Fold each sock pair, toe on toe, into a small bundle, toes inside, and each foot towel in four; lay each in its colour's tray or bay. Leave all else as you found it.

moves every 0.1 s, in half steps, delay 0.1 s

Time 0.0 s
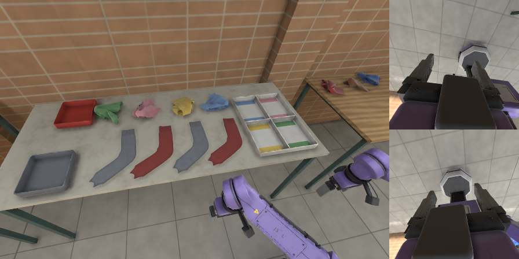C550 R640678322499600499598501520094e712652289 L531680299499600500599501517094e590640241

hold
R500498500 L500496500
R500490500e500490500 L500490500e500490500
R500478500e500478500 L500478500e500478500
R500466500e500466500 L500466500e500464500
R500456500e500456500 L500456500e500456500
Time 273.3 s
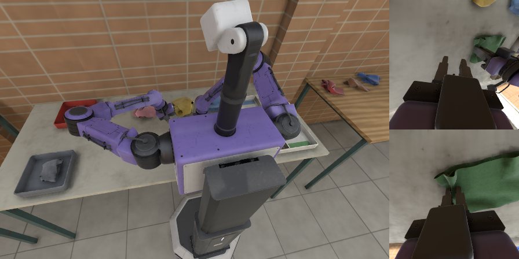C550 R514721438498600499596502527012e567602428 L476700430540591509590459515030e398629366

hold
R502506499500500500494
R502506499500500500494
hold
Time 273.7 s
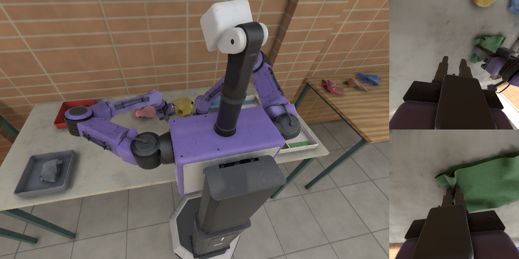C550 R514721438498600499596502527009e567602428 L476700430540591509590459515030e398629366

R503506501499500498500
R503506501499500498495
hold
hold
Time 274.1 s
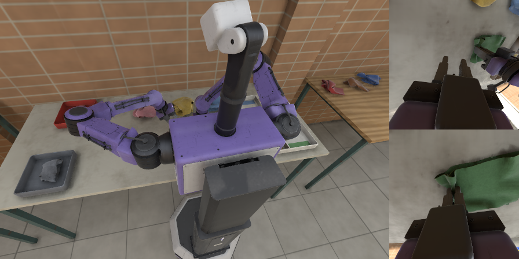C550 R514721438498600499596502527008e567602427 L476700430540591509590459515030e398629366

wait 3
R504496500e508500503
R506486500e513492501
R506474500e518484497
R504466500
R504458500
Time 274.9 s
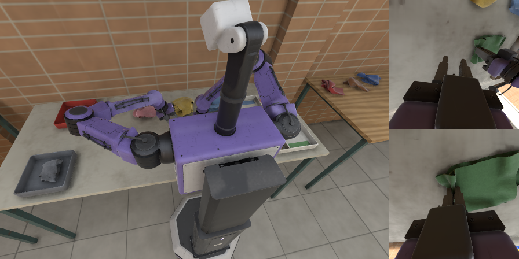C550 R515719438499600499596502527008e569601427 L476700431540591509590459515030e398629366

R505454502500502500500
R507450501500506500500
R513446501500514500500
R521438498500518500500e535458481
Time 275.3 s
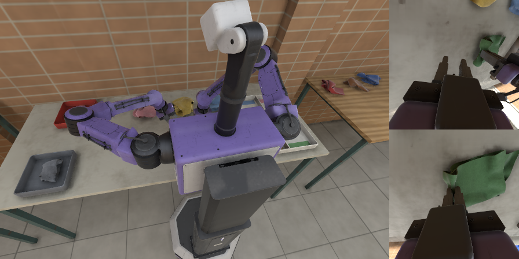C550 R516711438498600499596502526008e572595426 L476700430540591509590459515030e398629366

R528430495500520500500e547454477
R536422494499520498500
R541418494499520498500
R541416494497520499500
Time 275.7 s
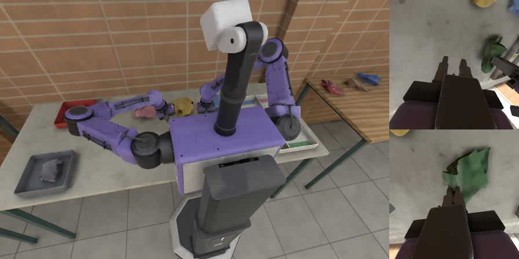C550 R520699438498600499599502515008e580587421 L476700430540591509590459515030e398629366

R538416493498518501500
R536416494500518500500e559462459
R534420494499520498500
R533430497499520498500
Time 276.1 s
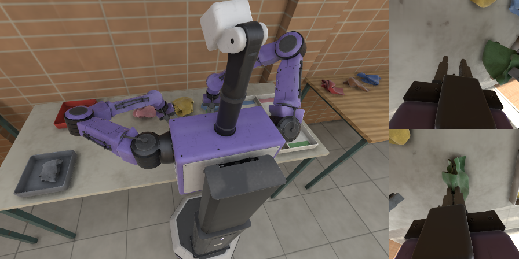C550 R527685437498600499600503504008e590578414 L476700430540591509590459515030e398629366

R530444499499520498500
R523458499499520498500
R517472499499520498500
R509484501
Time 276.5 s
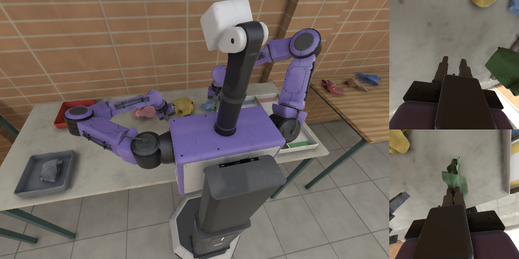C550 R533674436498600499600502492008e597574407 L476700430540591509590459515030e398629366

hold
R500498500500502500500
hold
hold
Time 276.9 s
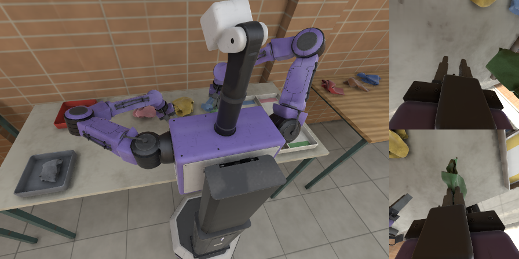C550 R534672436499600499599501486008e598573405 L476700430540591509590459515030e398629366

hold
hold
hold
hold
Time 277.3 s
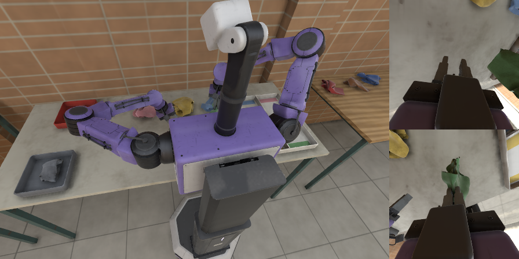C550 R534672436498600499599502486008e598573405 L476700430540591509590459515030e398629366

hold
hold
hold
hold
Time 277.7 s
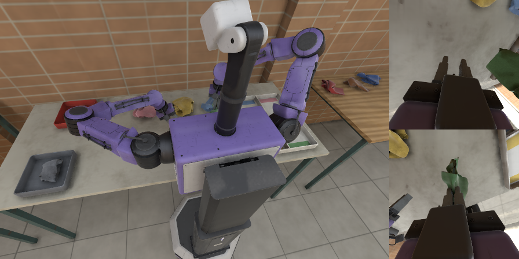C550 R534672436498600499599502486008e598573405 L476700430540591509590459515030e398629366

hold
hold
hold
hold
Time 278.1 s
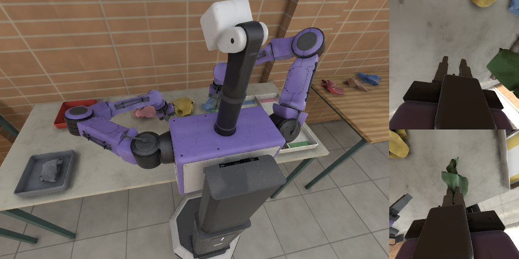C550 R534672436498600499599502486008e598573405 L476700430540591509590459515030e398629366

hold
hold
hold
hold
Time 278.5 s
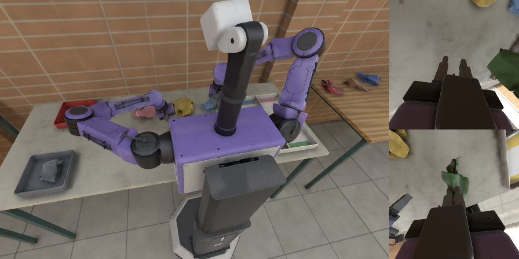C550 R534672436498600499599502486008e598573405 L476700430540591509590459515030e398629366

hold
hold
hold
R519492499500508500500
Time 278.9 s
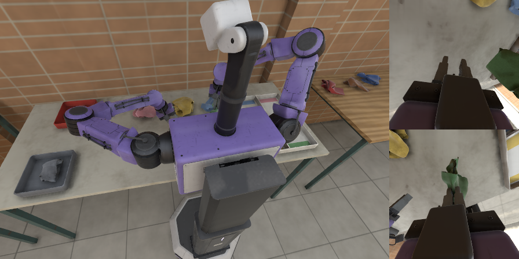C550 R534672436498600499599502486008e598573405 L476700430540591509590459515030e398629366

R540484497500514500500e538496478
R560476495500520500500e557494466
R573472494500522500500
R578468496500522500500
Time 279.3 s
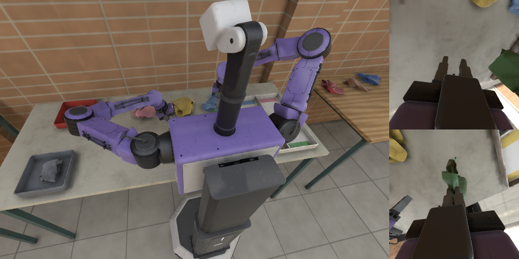C550 R539670436498600500598502479008e603572402 L476700430541591509590459515030e398629366

R580468495499522498500e578508453
R583472492499522498500e592528460
R586482488499522498500e602546465
R591490484499524498500e615572470
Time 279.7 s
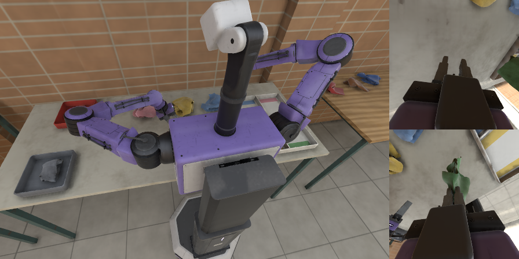C550 R553664435497600500594503466008e617573394 L476700430541591509590459515030e398629366

R594496481499528498500e635622481
R597498478499530498500e646682487
R601500478498530496500
R607500476498530496500
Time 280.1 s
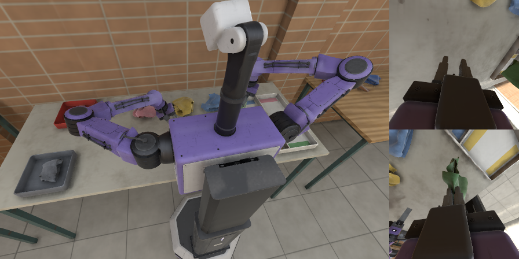C550 R569663431497600500588503452008e641593389 L476700430541591509590459515030e398629366

R609498475498530496500e555748465
R612498471501530497500e523712441
R617498469500532496500e512644413
R626498465500534496500e506580389
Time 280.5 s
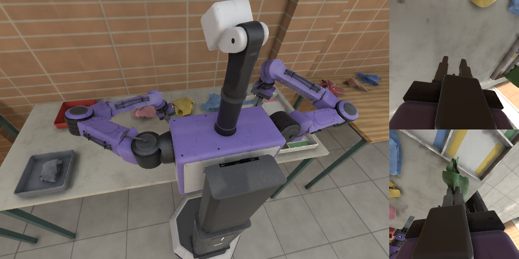C550 R587662427496600500578503438007e654637383 L476700431540591509590459515030e398629366

R631496461498534494500e508534373
R632496459498532494500e504506367
R628498458498532494500e498490369
R624498460498532496500e490482376
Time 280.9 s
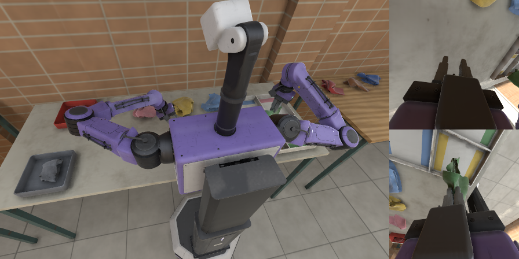C550 R609662421496600501564503424007e655649362 L476700430540591509590459515030e398629366

R618496462498534496500e486476391
R616496465498534496500e482474410
R608498469498532496500e481474423
R601498472498532496500e483476438
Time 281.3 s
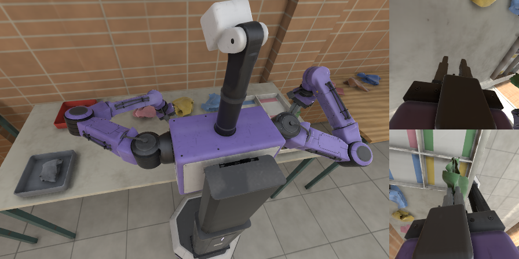C550 R630662414497600501548503412007e652646343 L476700430540591509590459515030e398629366

R589498474499532498500e484474446
R580500478499526498500e487476458
R570502482499518498500e490480470
R565504484499510498500e491486473
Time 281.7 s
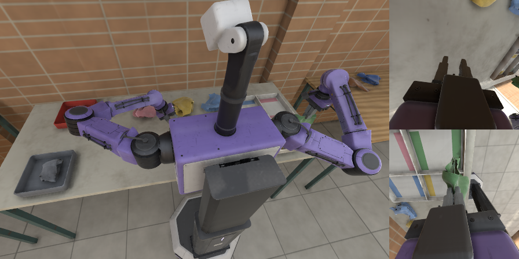C550 R646662409498600501531502405007e649642333 L476700430540591509590459515030e398629366

R561508486499508498500e492490482
R557508487499506498500e494490485
R552506489500506500500e495490489
R542506491500506500500e497492493
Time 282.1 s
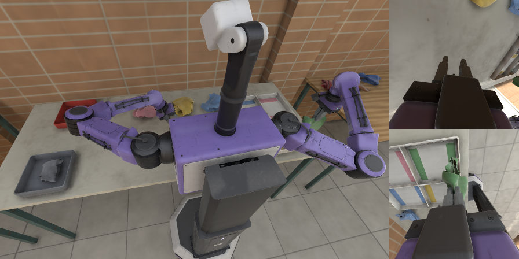C550 R657663407498600501526501403007e648640329 L476700430540591509590459515030e398629366

R531510492500506500500e497498493
R517514495
R508520499
R502526504
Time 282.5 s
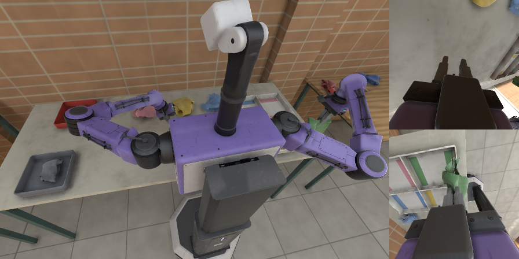C550 R663665405498600501522502403007e647640328 L476700430540591509590459515030e398629366

R499532507
R499532507
R500528504
R499518503
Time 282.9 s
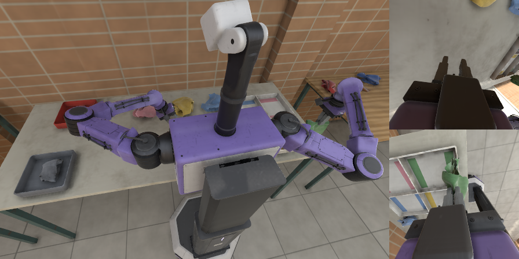C550 R663670406498600501522501403007e647643328 L476700430540591509590459515030e398629366

hold
R500502500
hold
hold
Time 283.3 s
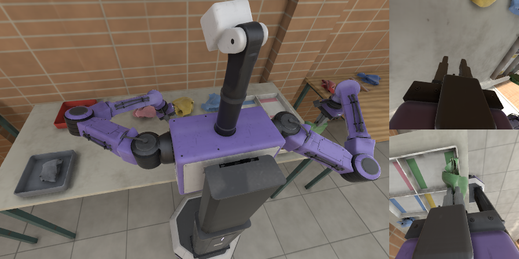C550 R663672406498600501522502403007e647644329 L476700430540591509590459515030e398629366

hold
hold
R499506507
R497512514
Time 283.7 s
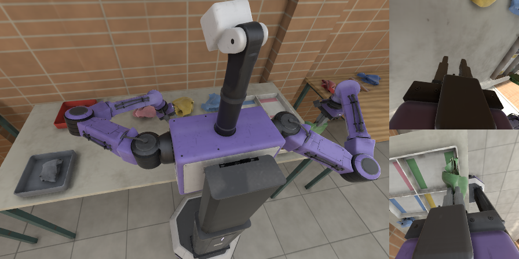C550 R663672406498600501522502403007e647644329 L476700430540591509590459515030e398629366

R494516522
R494518526e507516521
R494522528
R494524528
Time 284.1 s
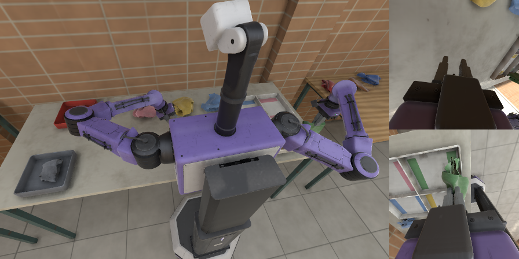C550 R662674410498600501522501403007e648646331 L476700430540591509590459515030e398629366

R495528530
R494534533
R491538536
R490542539
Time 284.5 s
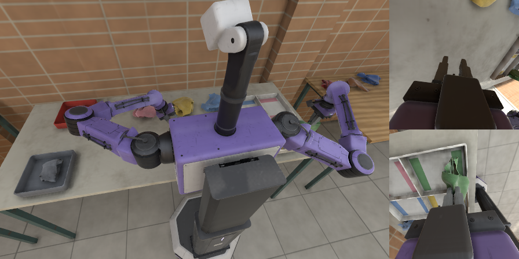C550 R661680416498600501522501403007e649649337 L476700430540591509590459515030e398629366

R491546541e504526531
R491550541
R489550541502500499500
R489550541
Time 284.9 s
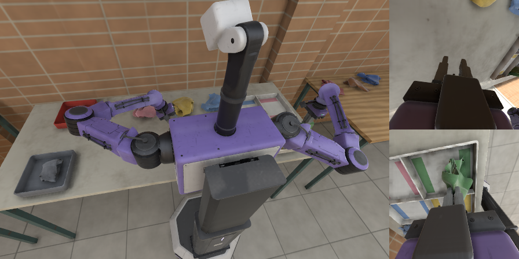C550 R660688422498600501522501403007e650652341 L476700430540591509590459515030e398629366

R491548541
R493544540e503514533
R491544542e503514533
R491544542e504512535
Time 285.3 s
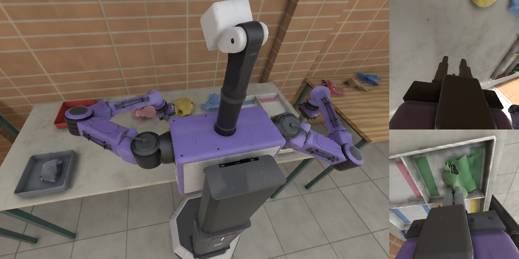C550 R658696429498600501522501403007e651654347 L476700430540591509590459515030e398629366

R493548542e504508535
R494548539e503506533
R496546536e502504532
R497542534
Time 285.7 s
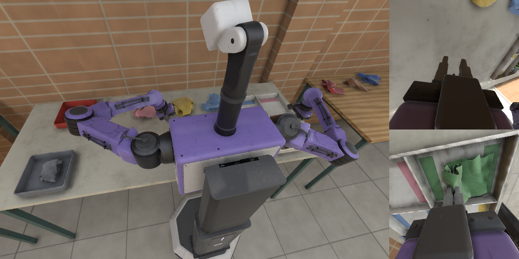C550 R657705436498600501522501403007e652656353 L476700430540591509590459515030e398629366

R495542530
R494542528
R493540525
R494536522
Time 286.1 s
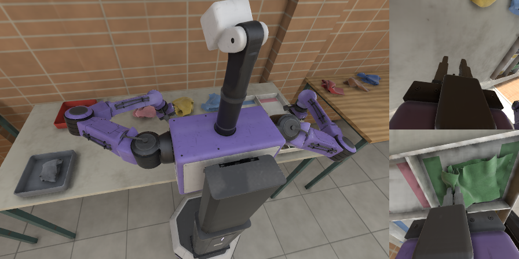C550 R656712442498600501522501403007e652656358 L476700430540591509590459515030e398629366

R496528517e501502517
R498522512e498506512
hold
R499506503
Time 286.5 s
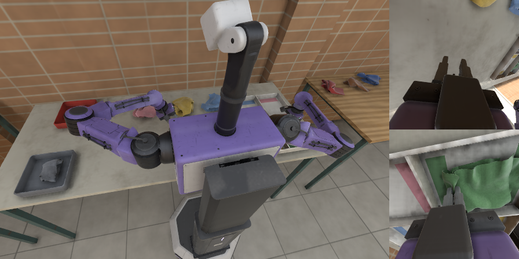C550 R655718445499600501522501403007e652655362 L476700430540591509590459515030e398629366

hold
hold
R500508500
R500512500
R500514500
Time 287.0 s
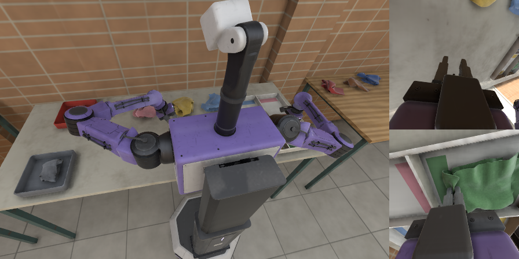C550 R655718446498600502522502403007e652656362 L476700430540591509590459515030e398629366

R499514498500500500505
hold
R502512499500500500505
hold
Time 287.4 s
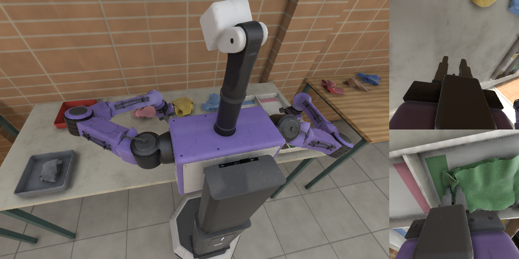C550 R655719446499600502522502403015e652656362 L476700430540591509590459515030e398629366

R501506497498500501508
hold
R502506495498500501508
hold
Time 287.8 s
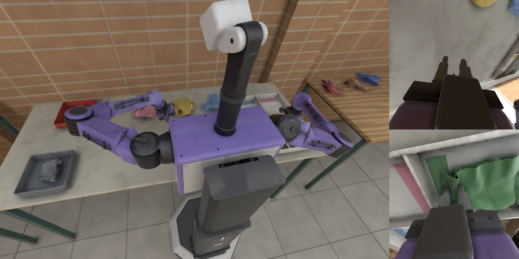C550 R655719446499600502523502403030e652656363 L476700430540591509590459515030e398629366

R502506495500500500508
hold
R503506497500502500509
hold
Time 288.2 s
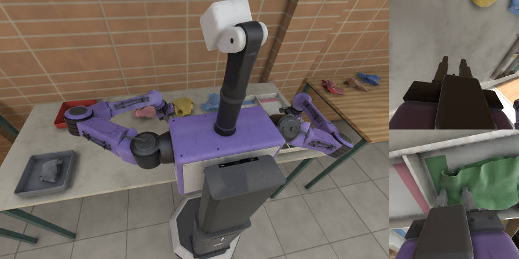C550 R655719446499600502523502403046e652656362 L476700430540591509590459515030e398629366

hold
R500506496
hold
R500498496
R501490497500500500497
R499476498
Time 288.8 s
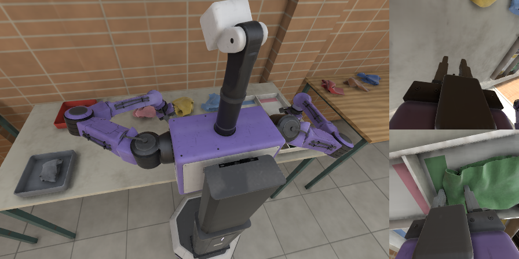C550 R655719446499600501522502402046e652656362 L476700430540591509590459515030e398629366

R497460499e501496497
R497450499e502496499
R496448500500498500500
R496450500498494501500
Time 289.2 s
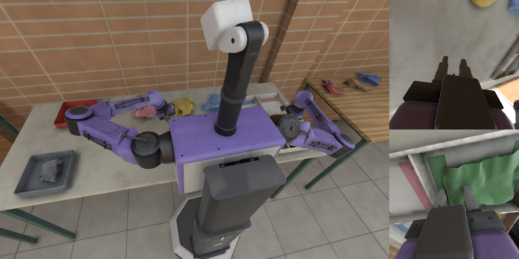C550 R655712445499600502522502402043e653655361 L476700430540591509590459515030e398629366

R490448497498488501504
R483446496500484500500
R476444495500482500497
R468440496500482500500
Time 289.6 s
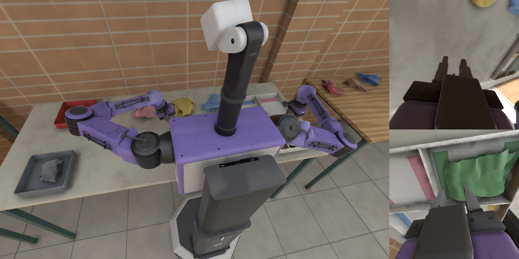C550 R653705445499600501527502404047e653653361 L476700430540591509590459515030e398629366

R462438496498482501500e504488505
R459440495498482501500
R459444495500482500500
R461450494500482500500
